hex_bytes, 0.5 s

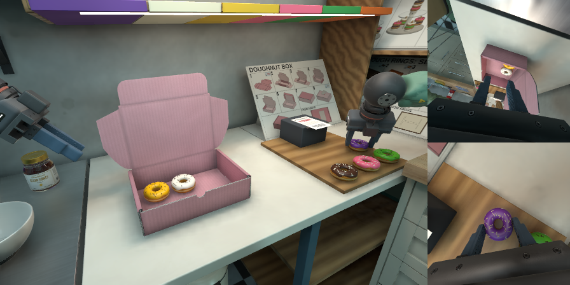R 459 315 665, 14 90 41, 94 0 -33, 55. L -266 171 375, 61 76 21, -44 10 89, 33. Base. Camera 354, -2 40 91, 100 4 0

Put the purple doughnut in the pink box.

7EB5C24A08127FD7E4804805805800800800800B28800800800
